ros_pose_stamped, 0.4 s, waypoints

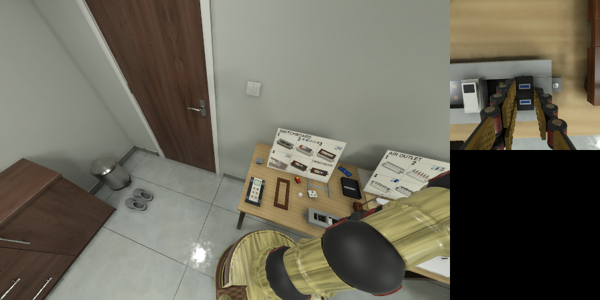R 181 -502 844, 11 -6 -99, -44 -90 0, 22. Base. Camera 49 175 1742, 63 -7 -77, -12 -99 0
pose: {position: {x: 0.1807, y: -0.5024, z: 0.8436}, orientation: {x: 0.972, y: -0.225, z: 0.060, w: 0.016}}
gripper: {position: 0.0217}
base: {forward: 0.0000, left: 0.0000, turn_left: 0.000}

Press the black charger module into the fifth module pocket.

pose: {position: {x: 0.1808, y: -0.5011, z: 0.8429}, orientation: {x: 0.972, y: -0.225, z: 0.059, w: 0.016}}
gripper: {position: 0.0367}
